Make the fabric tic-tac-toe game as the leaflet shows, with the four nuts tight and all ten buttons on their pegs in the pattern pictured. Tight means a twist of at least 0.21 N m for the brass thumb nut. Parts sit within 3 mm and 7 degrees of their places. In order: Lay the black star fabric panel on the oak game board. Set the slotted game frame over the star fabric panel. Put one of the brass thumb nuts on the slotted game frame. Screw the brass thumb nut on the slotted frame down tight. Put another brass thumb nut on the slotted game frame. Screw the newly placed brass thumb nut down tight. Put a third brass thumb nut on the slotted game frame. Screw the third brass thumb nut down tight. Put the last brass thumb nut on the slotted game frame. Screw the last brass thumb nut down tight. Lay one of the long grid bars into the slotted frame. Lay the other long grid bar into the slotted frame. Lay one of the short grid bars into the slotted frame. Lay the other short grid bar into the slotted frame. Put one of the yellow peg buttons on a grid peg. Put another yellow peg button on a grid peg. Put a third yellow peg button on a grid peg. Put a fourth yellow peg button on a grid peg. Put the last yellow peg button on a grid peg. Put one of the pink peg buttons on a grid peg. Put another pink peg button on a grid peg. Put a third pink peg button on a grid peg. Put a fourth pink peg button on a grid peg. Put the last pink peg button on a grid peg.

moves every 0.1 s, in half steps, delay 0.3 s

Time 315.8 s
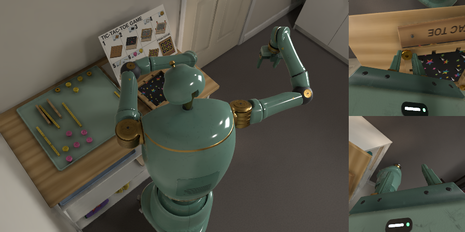C558 R632800517500600500600500506075e657778457 L529835508499600501407499463027e462776481

L498500498500526500500
L498500500500526500506
L498500500500526500500
L500498498500528502500
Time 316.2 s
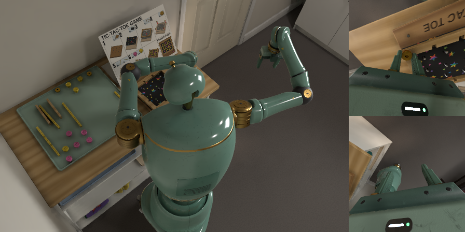C558 R632800517500600500600500506075e657778457 L529835508499600502401499484026e462778481

L500498498500530502500
L500498498500528500500
L500500498500528500500
L500500500500528500506
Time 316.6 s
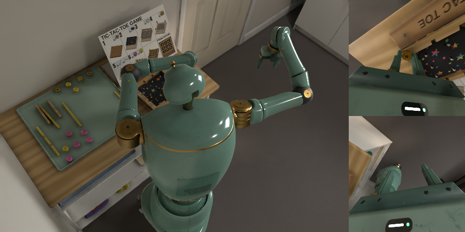C558 R632800517500600500600500506075e657778457 L529835508499600502400499503026e461780481

L500500500500528500500
L500500500500528500500
L498498498500528502500
L498498498500528502500
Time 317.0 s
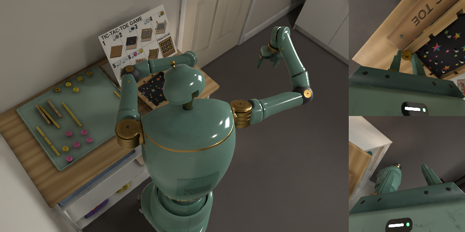C558 R631800517500600500600500506075e657778457 L529835508499600502403499522027e461782481

L498498500500528500500
L500500500500540500500
L500500500500560502500
L500500498500574502500
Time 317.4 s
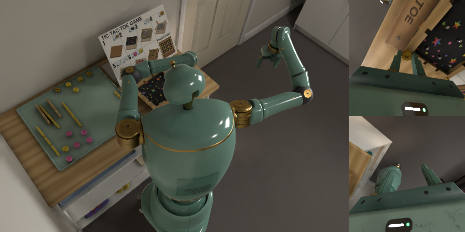C558 R632800517500600500600500506075e657778457 L529835508499600502409498542027e462784481

L498500498500580502506
L498500498500582502506
L500500500500582502506
L500500500498570502500
